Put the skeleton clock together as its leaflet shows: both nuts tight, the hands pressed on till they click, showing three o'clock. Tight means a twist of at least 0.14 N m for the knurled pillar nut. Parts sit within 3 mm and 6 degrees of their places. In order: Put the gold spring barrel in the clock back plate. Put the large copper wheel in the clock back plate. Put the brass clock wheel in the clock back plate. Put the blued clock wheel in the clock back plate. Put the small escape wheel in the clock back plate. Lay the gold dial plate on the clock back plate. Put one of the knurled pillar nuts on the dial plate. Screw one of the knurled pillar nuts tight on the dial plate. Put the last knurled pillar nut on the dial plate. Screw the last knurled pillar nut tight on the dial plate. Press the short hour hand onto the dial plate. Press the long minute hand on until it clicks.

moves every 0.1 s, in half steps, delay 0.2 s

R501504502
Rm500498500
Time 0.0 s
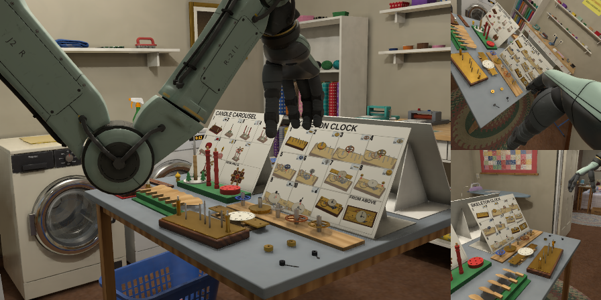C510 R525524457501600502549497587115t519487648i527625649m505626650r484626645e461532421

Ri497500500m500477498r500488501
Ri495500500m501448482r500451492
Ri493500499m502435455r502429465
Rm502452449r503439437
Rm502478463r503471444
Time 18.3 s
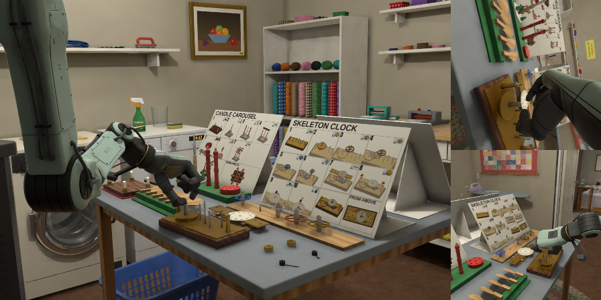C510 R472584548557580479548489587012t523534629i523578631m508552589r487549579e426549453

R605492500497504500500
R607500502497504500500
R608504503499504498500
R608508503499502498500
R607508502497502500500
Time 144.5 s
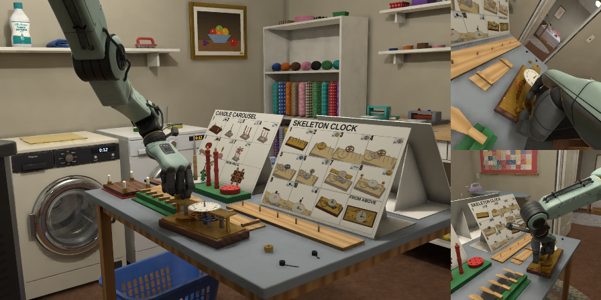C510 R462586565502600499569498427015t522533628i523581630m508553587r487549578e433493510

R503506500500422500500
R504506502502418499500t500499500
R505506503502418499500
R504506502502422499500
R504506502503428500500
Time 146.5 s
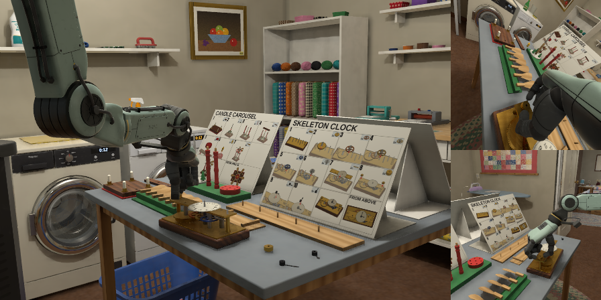C510 R465585559500600502508498600016t522532628i523581630m508553590r487549579e432517458

R502506503498444501500
R504504505498440501500
R502506506498438501500
R502506506498432501500
R502506506498426501500
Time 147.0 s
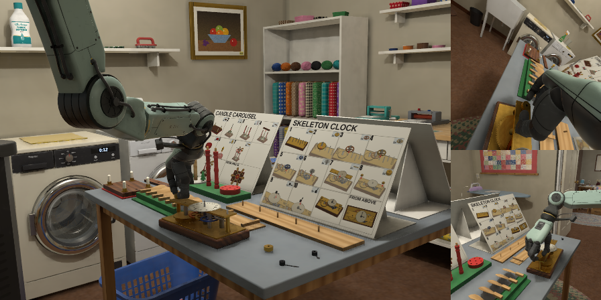C510 R466585559499600502456498590016t522532628i523581630m508553590r487549579e440514468

R502506506498424501500
R502508506498424501500
R503510510497426500500
R503510510497436500500
R505510509497452500500
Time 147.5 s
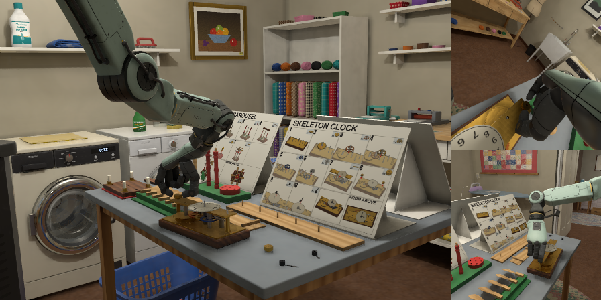C510 R467585561498600501408498539016t522532628i523581630m508553590r487549579e453504488

R505510509497472500500
hold
hold
hold
hold
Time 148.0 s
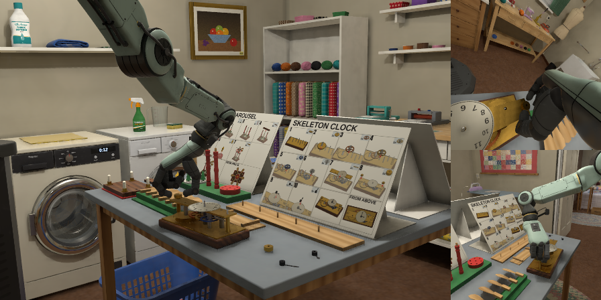C510 R467585562498600500400498509016t522532628i523581630m508553590r487549579e459492503

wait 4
Rt500502500i500498500
Rt500505500i500495500
hold
Ri501495500
Ri501495500
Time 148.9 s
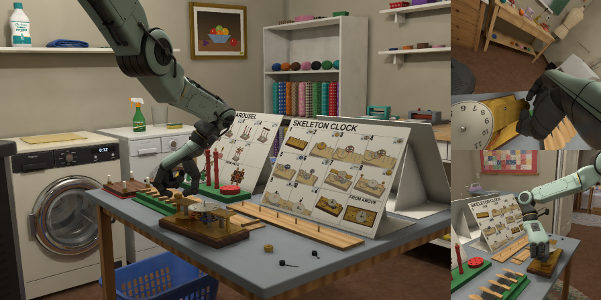C510 R467585562498600500400498509012t522535628i523578630m508552590r487549579e459492503

Rt500498500i501495500
Rt500498500i500499500
R507512512t500502499i500497498m500500498r500500498
Rt501506498i501494497m500499496r500500496
Rt501507497i501494496
R507510512500502500500t501507498i502492497m500500496r500500497
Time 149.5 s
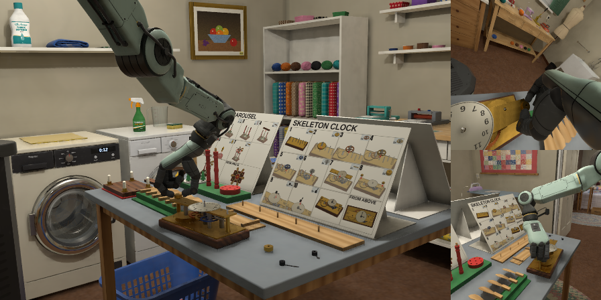C510 R467585562498600499400498509009t522535628i524574631m508553589r487549579e459491503

R506510511500516500500i501492497m500500496r500500497
R506510508501534502500m500500496r500500497
R507508505501554502500m500500496r500500497
R505508503500570500500m500500496r500501497
R504508502500576500500m500500496r500501497
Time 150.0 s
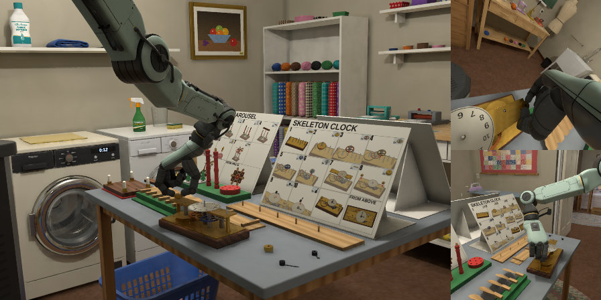C510 R467585562498600500403498522006t522538628i524572630m508552583r487549573e457496498

R504508502501578502500
R504508502501578502500m500501497r500501497
R503508500500572500500
R503510500502566499500
R500510500502562499500t501507497m500501499r499501499
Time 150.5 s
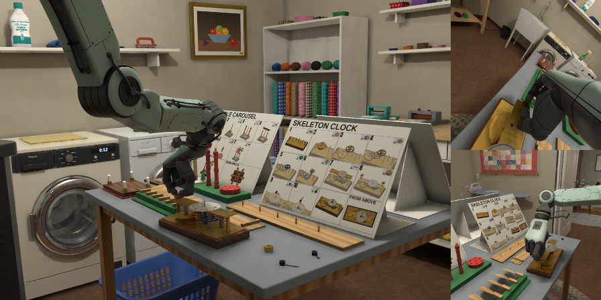C510 R467584560498600501441498581006t522538628i524572630m508552577r487550569e445511475

R500510500502560499500
R500510500500554500500
R500510500500548500500
R500510503502546499500
R498510501500546500500
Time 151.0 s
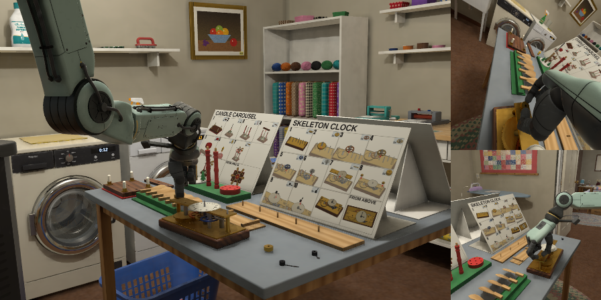C510 R465584559499600502495498600007t521537628i524572630m508554576r486551567e435516461

R498510501500546500500
R498510501500546500500
R497510502499546498500
R498510504499546498500
R498512504500546500500
